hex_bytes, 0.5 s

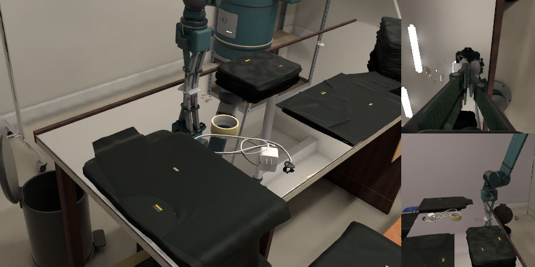R 13 698 1364, 0 100 0, -69 0 73, 2. Camera 1471, 4 55 83, 100 -7 0

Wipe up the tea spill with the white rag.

84C7D4808800800800FFF
